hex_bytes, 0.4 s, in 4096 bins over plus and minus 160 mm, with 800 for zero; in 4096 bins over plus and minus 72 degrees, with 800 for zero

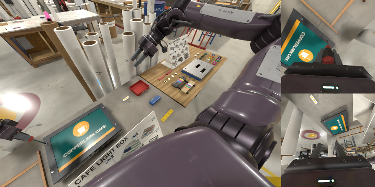R -31 271 440, -67 71 -23, 32 0 -95, 47. L -578 495 127, 0 100 0, -98 0 20, 29. Base. Head -32 50. Camera 1582, 0 77 64, 100 0 0

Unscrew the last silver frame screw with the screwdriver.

8008008008008008009398037F37FD80080730CFF3800800800800800
